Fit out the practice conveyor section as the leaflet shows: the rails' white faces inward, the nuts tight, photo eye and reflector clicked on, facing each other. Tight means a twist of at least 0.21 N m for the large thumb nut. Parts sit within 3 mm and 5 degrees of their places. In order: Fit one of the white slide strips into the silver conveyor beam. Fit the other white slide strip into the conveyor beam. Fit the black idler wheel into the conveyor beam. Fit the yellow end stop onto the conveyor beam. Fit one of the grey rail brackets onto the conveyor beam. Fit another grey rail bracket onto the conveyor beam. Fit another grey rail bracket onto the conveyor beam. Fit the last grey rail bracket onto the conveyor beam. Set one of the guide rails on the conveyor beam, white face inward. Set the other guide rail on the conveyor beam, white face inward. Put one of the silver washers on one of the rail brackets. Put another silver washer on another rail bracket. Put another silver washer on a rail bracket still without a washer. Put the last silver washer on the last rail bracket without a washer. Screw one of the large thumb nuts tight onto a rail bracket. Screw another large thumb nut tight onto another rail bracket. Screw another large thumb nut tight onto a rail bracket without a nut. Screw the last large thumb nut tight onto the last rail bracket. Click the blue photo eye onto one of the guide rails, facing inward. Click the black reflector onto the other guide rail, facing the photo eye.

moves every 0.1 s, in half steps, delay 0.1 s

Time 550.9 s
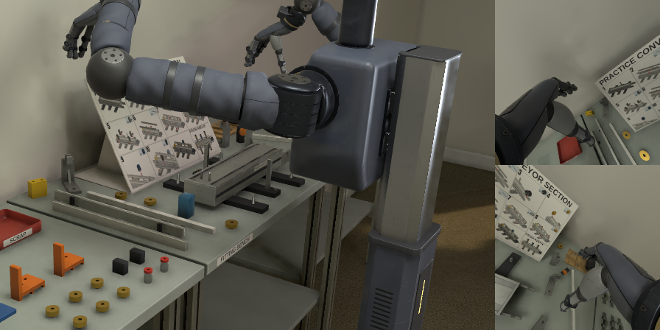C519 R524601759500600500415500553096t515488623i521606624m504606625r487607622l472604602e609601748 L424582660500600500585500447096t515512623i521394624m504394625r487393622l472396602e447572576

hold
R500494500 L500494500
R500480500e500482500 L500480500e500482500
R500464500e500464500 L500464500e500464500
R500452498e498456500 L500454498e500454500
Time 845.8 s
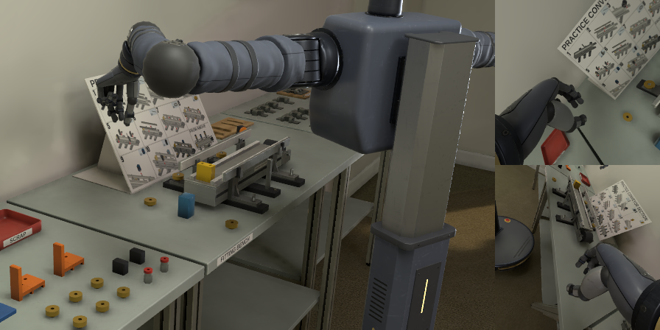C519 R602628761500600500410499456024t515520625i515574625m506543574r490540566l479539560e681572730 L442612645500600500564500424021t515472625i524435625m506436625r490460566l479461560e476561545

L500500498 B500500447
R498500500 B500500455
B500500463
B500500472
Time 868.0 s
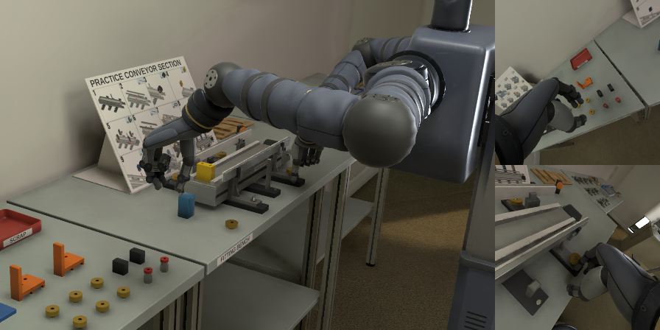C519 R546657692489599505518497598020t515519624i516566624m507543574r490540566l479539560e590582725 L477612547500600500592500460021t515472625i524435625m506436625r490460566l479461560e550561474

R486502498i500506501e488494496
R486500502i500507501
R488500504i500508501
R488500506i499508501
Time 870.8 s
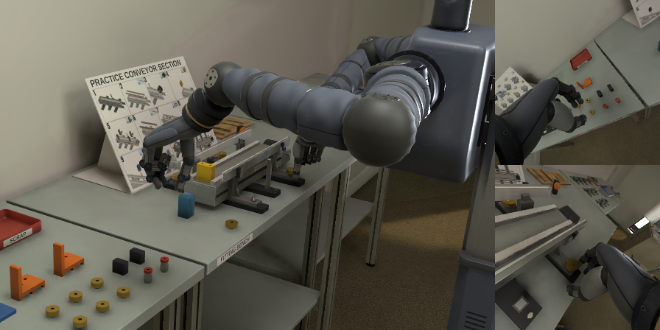C519 R548657697489599505518497598025t515519624i514576626m507543574r490540566l479539560e594581727 L477612547500600500592500460021t515472625i524435625m506436625r490460566l479461560e550561474

R494498482i502489498
R492498484i503490499
R488500488
R488500492i501498500
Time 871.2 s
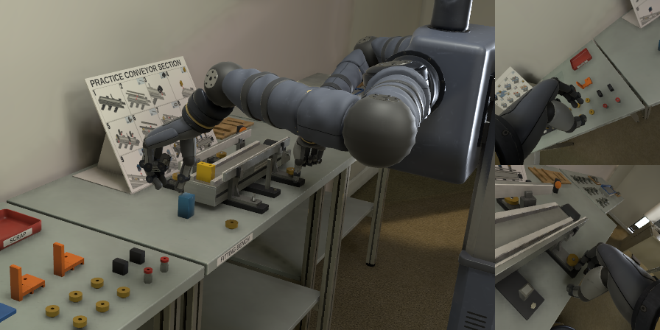C519 R547657694489599505518497598020t515519624i516567624m507543574r490540566l479539560e591581726 L477612547500600500592500460021t515472625i524435625m506436625r490460566l479461560e550561474

R488500492i501502501
R488500494i500504501
R486500494i500506501
R486500498i500506501
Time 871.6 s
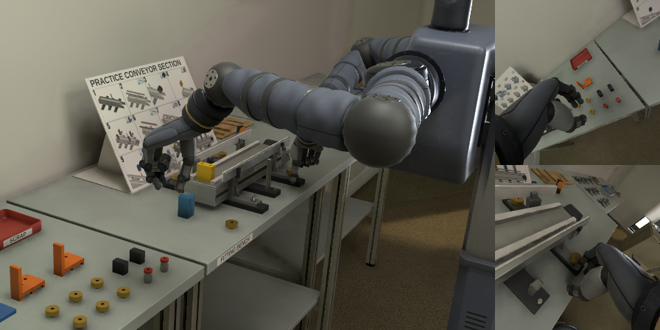C519 R545657692489599505518497598020t515519624i516566625m507543574r490540566l479539560e589582724 L477612547500600500592500460021t515472625i524435625m506436625r490460566l479461560e550561474

R486500502i500507501
R486500506i499507501
R486500506i499509501
R486500508i499510501
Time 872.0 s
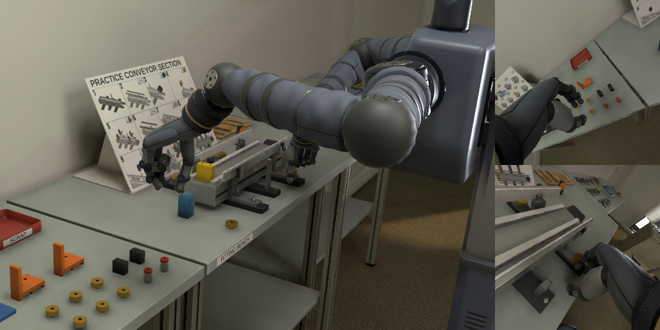C519 R543657691489599505517497598021t515519624i516568625m507543574r490540566l479539560e588582723 L477612546500600500592500460021t515472625i524435625m506436625r490460566l479461560e550561474

R488500512i500510500
R492500516i500511500
R494502516i499512501
R496502518i499513501
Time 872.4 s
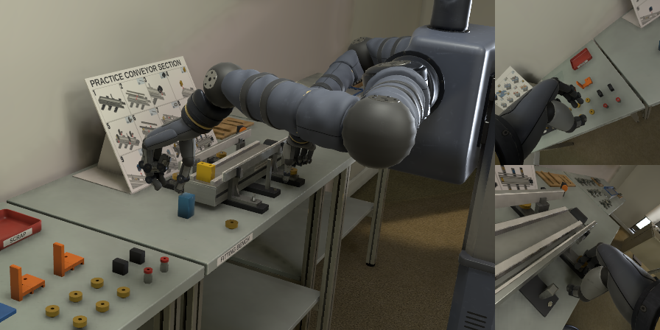C519 R541657692489599505517497598022t515519624i516569624m507543574r490540566l479539560e587582723 L477612546500600500592500460021t515472625i524435625m506436625r490460566l479461560e550561474

R498502518i498514501
R504502520i498514501
R508502518i498515501
R512502518i497515501
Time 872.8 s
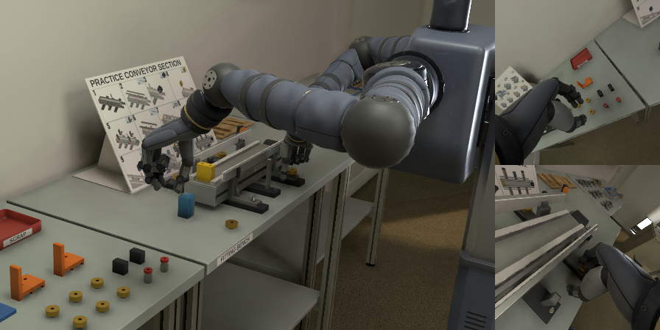C519 R539657695489599505517497599023t515519624i517571625m507543574r490540566l479539560e588582724 L477612546500600500592500460021t515472625i524435625m506436625r490460566l479461560e550561474

R514502516i497514500
R516502512
R514502508i497502499e508496504
R512500504i498497500e504494502
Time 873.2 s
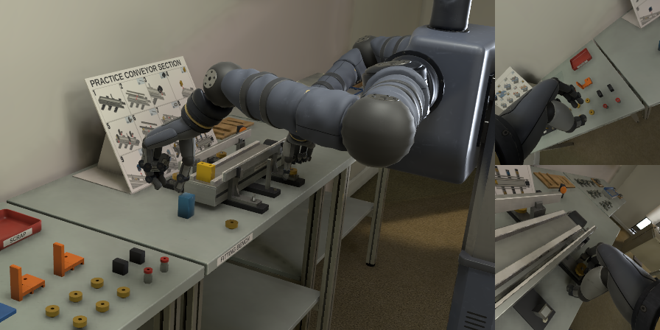C519 R541657698489599505517497598030t515519624i515586626m507543574r490540566l479539560e591581725 L477612547500600500592500460021t515472625i524435625m506436625r490460566l479461560e550561474

R510500502i500491500
R510500502i502490500
R512500502i502489500
R512500496i501489499
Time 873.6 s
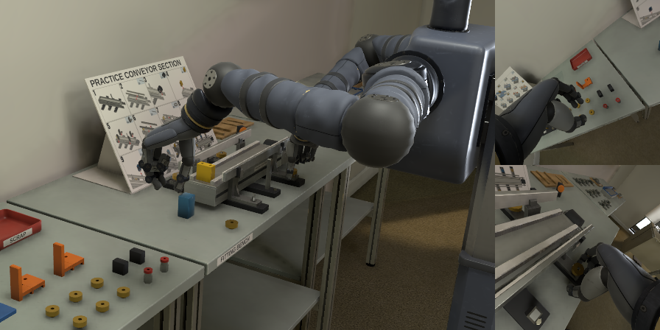C519 R544657699489599505517497598028t515519624i514581626m507543574r490540566l479539560e592580726 L477612547500600500592500460021t515472625i524435625m506436625r490460566l479461560e550561474

R512500492i501489499
R510500488i501489499
R508500486i501488499
R506500486
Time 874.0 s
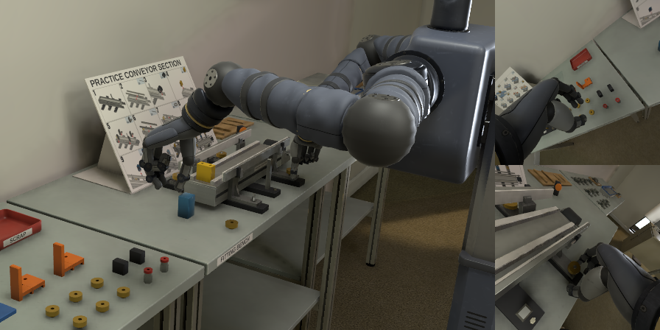C519 R546657698489599505518497598027t515519624i515579626m507543574r490540566l479539560e593580727 L477612547500600500592500460021t515472625i524435625m506436625r490460566l479461560e550561474

R504500486i501487499
R500500484i501487499
R496498482i502487498
R494498482
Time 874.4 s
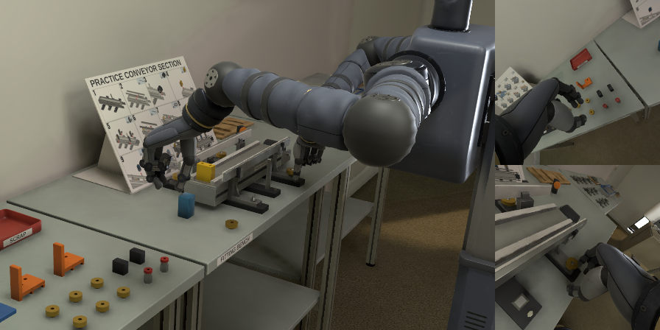C519 R548657696489599505518497598025t515519624i514575626m507543574r490540566l479539560e593581726 L477612547500600500592500460021t515472625i524435625m506436625r490460566l479461560e550561474

R492500484
R488500488
R486498492i501497500
R488498492i501500501
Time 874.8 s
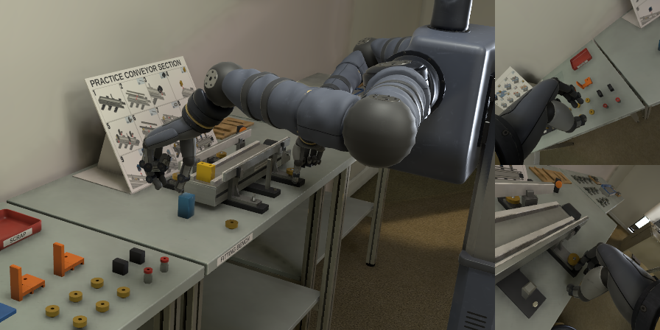C519 R547657693489599505518497598020t515519624i516565624m507543574r490540566l479539560e591582725 L477612547500600500592500460021t515472625i524435625m506436625r490460566l479461560e550561474

R488500494i501503501
R488502496i500505501
R488500498i500507501
R488500502i499508501
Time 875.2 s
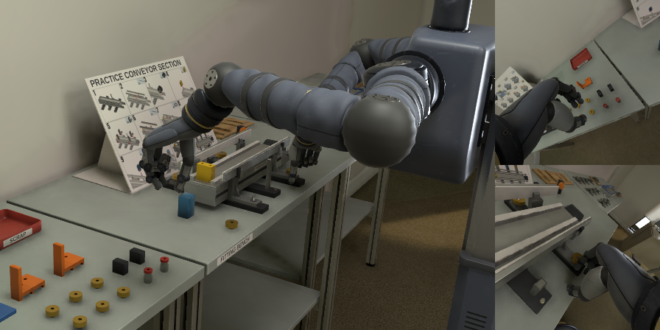C519 R545657692489599505517497598020t515519624i516566624m507543574r490540566l479539560e589583724 L477612547500600500592500460021t515472625i524435625m506436625r490460566l479461560e550561474

R488500504i499508501
R488502504i499509501
R488502506i500510501e494490500
R490502512i500510501e496494498
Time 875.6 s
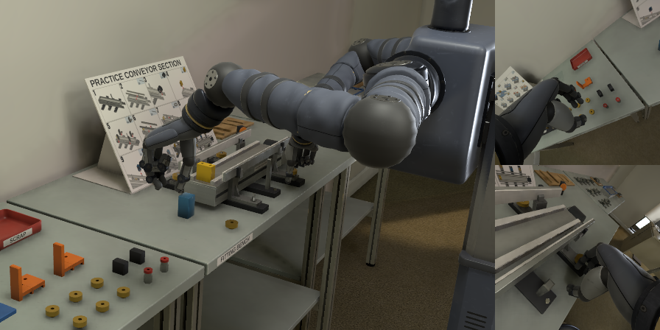C519 R542657691489599505517497598022t515519624i515569625m507543574r490540566l479539560e587583723 L477612546500600500592500460021t515472625i524435625m506436625r490460566l479461560e550561474

R492502516i500511501e504498502
R496502516e506496504
R498502516i499512501
R500502518i498513500
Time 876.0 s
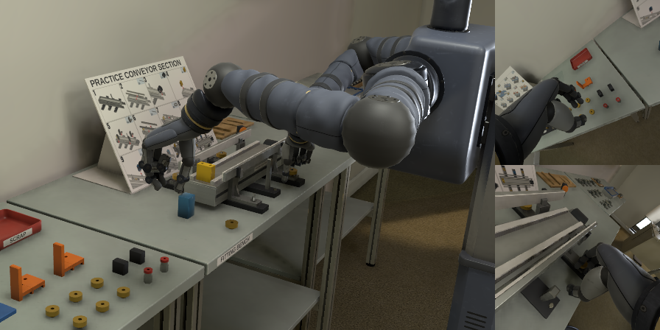C519 R540657693489599505517497599022t515519624i516570625m507543574r490540566l479539560e587582723 L477612546500600500592500460021t515472625i524435625m506436625r490460566l479461560e550561474

R504502518i498514500
R508502518
R512504516i497514500
R514504516
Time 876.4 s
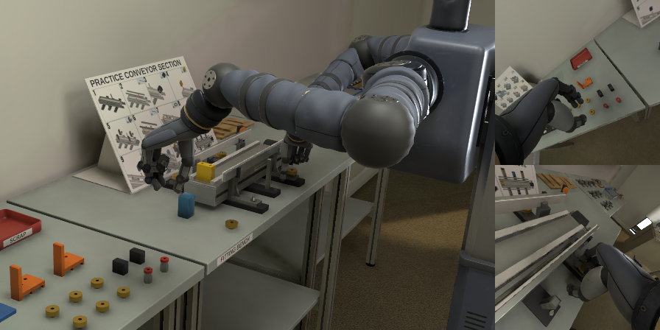C519 R539657696489599505517497599025t515519624i516576625m507543574r490540566l479539560e588581724 L477612546500600500592500460021t515472625i524435625m506436625r490460566l479461560e550561474

R516502512
R518500508i497504500
R516500504i498498501
R512500502i499495501
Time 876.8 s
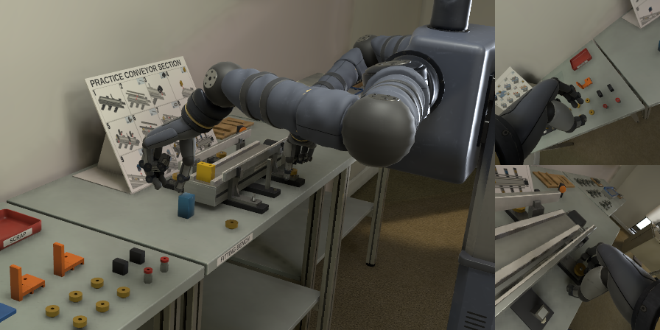C519 R542657698489599505517497598030t515519624i513585625m507543574r490540566l479539560e591581725 L477612547500600500592500460021t515472625i524435625m506436625r490460566l479461560e550561474

R510500502i500493501
R510500502i500492500
Ri501491500
R502500498i501491499
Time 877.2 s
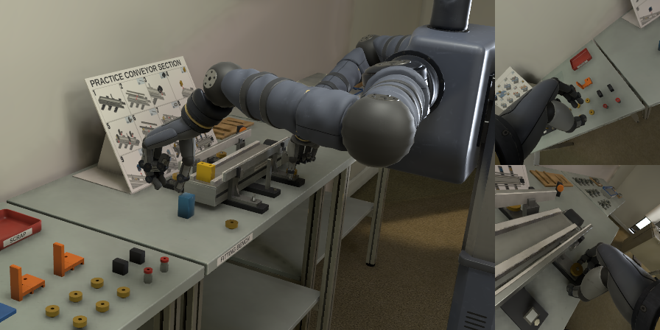C519 R544657699489599505517497598028t515519624i513582626m507543574r490540566l479539560e593580726 L477612547500600500592500460021t515472625i524435625m506436625r490460566l479461560e550561474

Ri501491499
Ri502490499
R500500496i502489499
R504500492
R506498490i502488498
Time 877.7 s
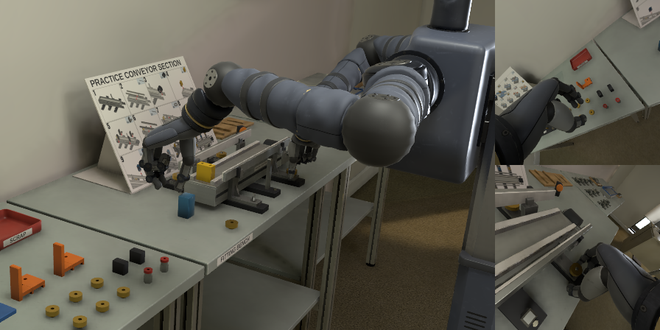C519 R545657699489599505518497598027t515519624i514579626m507543574r490540566l479539560e593581727 L477612547500600500592500460021t515472625i524435625m506436625r490460566l479461560e550561474

R508498488i501487498
R510500486i501486498
R510500484i501486498
R506498482i501485498
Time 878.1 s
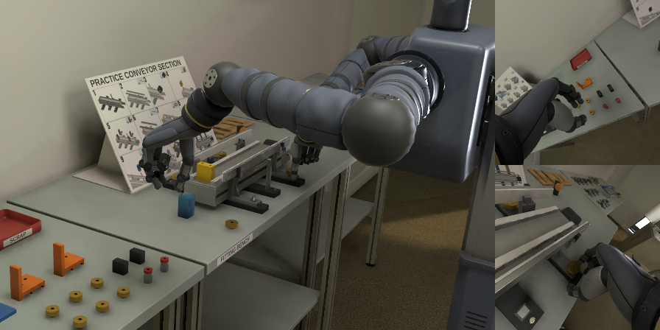C519 R546658698489599505518497598027t515519624i515579626m507543574r490540566l479539560e594581727 L477612547500600500592500460021t515472625i524435625m506436625r490460566l479461560e550561474

R500498480i502484497
R498500480
R496500478i502483497
R494498478i502481497
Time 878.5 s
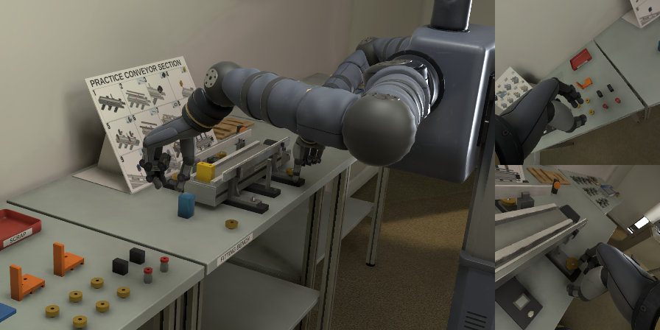C519 R548658696489599506518496598027t515519624i514579625m507543574r490540566l479539560e593582726 L477612547500600500592500460021t515472625i524435625m506436625r490460566l479461560e550561474

R488496482
R484498488e484496494
R488500492i500505502
R492500494i499512503
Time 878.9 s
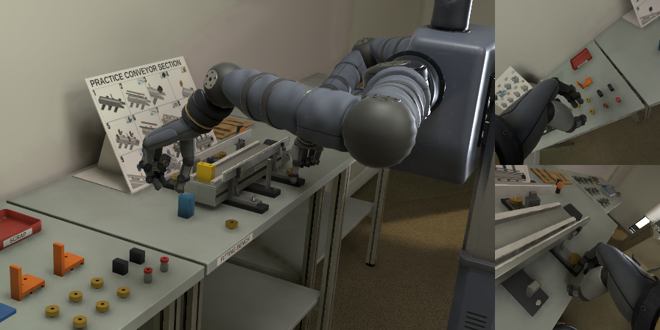C519 R546657692489599505517497598018t515519624i516561623m507543574r490540566l479539560e590582725 L477612546500600500592500460021t515472625i524435625m506436625r490460566l479461560e550561474

R494500496i499512502
R492500498i499510501
R488500504i499509501
R486500506i499509501
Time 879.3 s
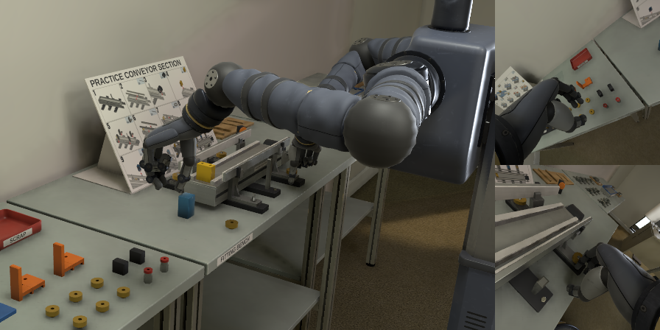C519 R544657691489599505517497598022t515519624i515570625m507543574r490540566l479539560e588583724 L477612546500600500592500460021t515472625i524435625m506436625r490460566l479461560e550561474

R486500508i499509501
R488502510i500510501
R490502514
R490502516i500511501
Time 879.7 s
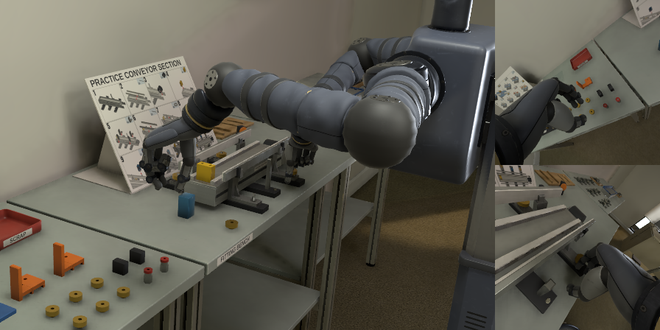C519 R542657691489599505517497598022t515519624i514570625m507543574r490540566l479539560e587582723 L477612546500600500592500460021t515472625i524435625m506436625r490460566l479461560e550561474

R490502520i501513501
R490504522i501514501
R493504524i500516501
R502502520i499516501
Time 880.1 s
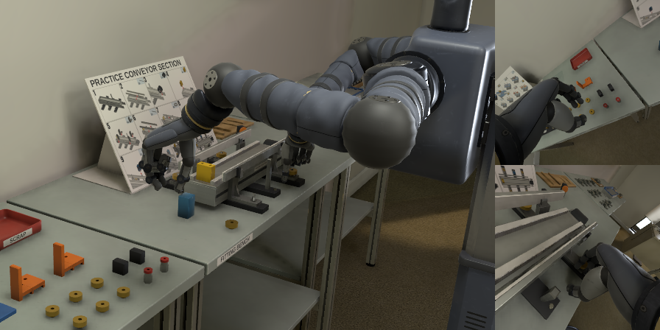C519 R540657693489599505517497598022t515519624i516570625m507543574r490540566l479539560e587582723 L477612546500600500592500460021t515472625i524435625m506436625r490460566l479461560e550561474

R508502518
R510502520i498518500
R511502524i498520500
R513504524i497522500
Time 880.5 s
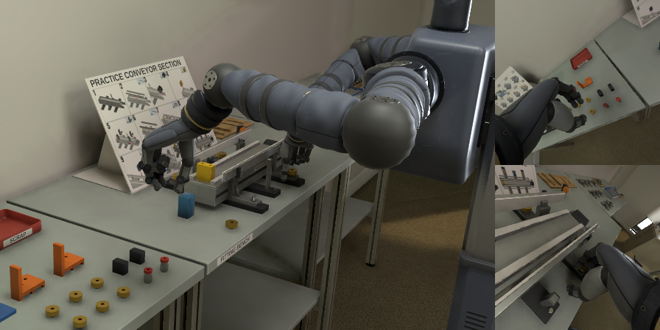C519 R540657695489599504516498599021t515519624i517567624m507543574r490540566l479539560e588582724 L477612546500600500592500461021t515472625i524435625m506436625r490460566l479461560e550561474

R518504522i496525501
R502500502500500500500i496528501
Ri495530501
Ri495528500
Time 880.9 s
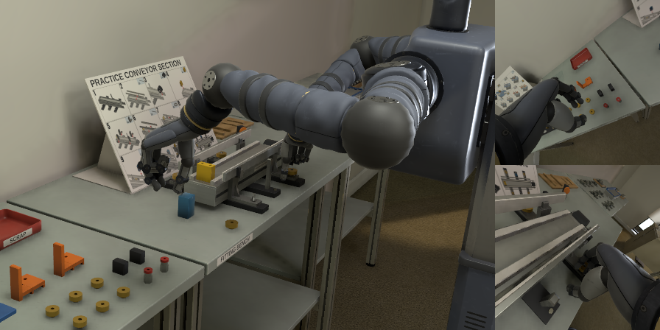C519 R539657694488599504515498599024t515519624i516573625m507543574r490540566l479539560e589581725 L477612546500600500592500460021t515472625i524435625m506436625r490460566l479461560e550561474

hold
Ri495523499
Ri496514498
Ri496512498
R508506508i496510498
R500508510506506508500i496508499 L504498502
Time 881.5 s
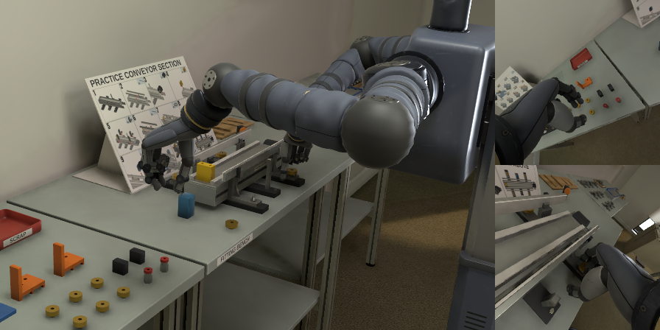C519 R539656695488599504515498599029t515519624i515583626m507543574r490540566l479539560e589581724 L477612546500600500592500460021t515472625i524435625m506436625r490460566l479461560e550561474

R492510510512508516500i497507499
R494502508510506514500i498505500
R496488504i501492500
R500484500i502487500
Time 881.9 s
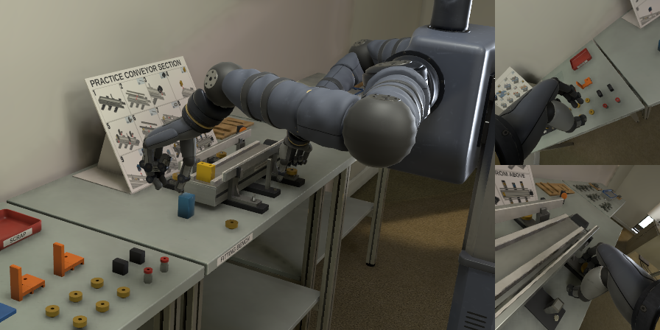C519 R537657697480597510519493598032t515519624i512589625m507543574r490540566l479539560e588583723 L477612547500600500592500460021t515472625i524435625m506436625r490460566l479461560e550561474

R502484498i502488500 L500500498
R504488498i502493500 L500500498
hold
hold
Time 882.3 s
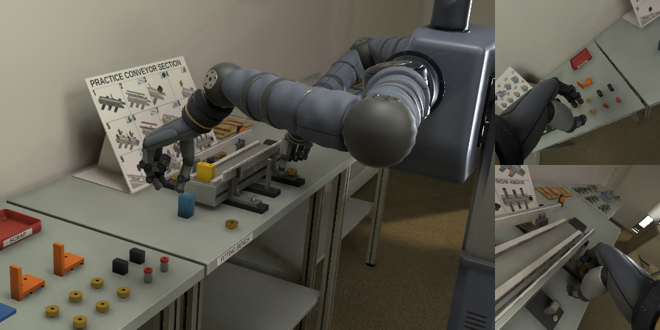C519 R538654696479597511519493598025t515519624i514575625m507543574r490540566l479539560e589582724 L477612546500600500592500460021t515472625i524435625m506436625r490460566l479461560e550561474

hold
R512500512494504488500e508490506
R523498525486508478500e520484512
R527496531485510474500e524482515 L500498502
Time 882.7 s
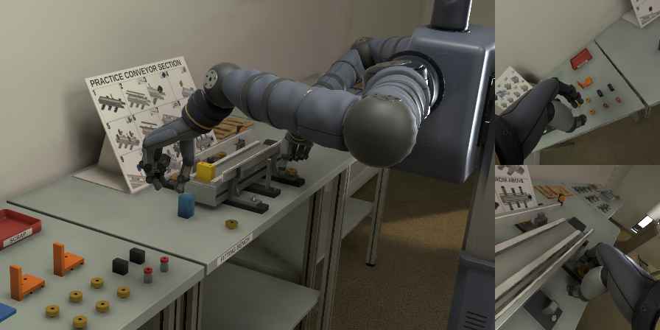C519 R539654697483598509520494598024t515519624i515575625m507543574r490540566l479539560e589581725 L477612546500600500592500460021t515472625i524435625m506436625r490460566l479461560e550561474

R527500527485510474500e518486510
R518508516490506484500 L500500502
R506516506
R502516500
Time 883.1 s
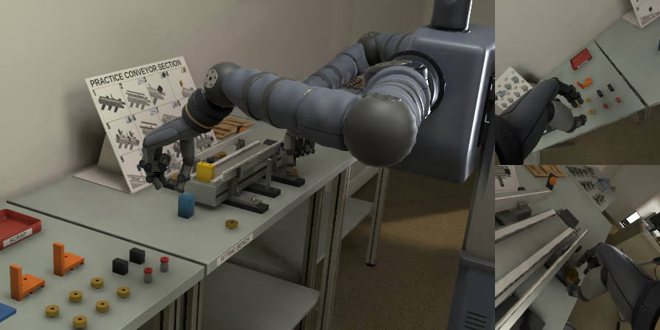C519 R544655702500600500526500597024t515519624i515575625m507543574r490540566l479539560e593579727 L477612547500600500592500460021t515472625i524435625m506436625r490460566l479461560e550561474

R500510500 L500500500
R500506500
R500502500
hold
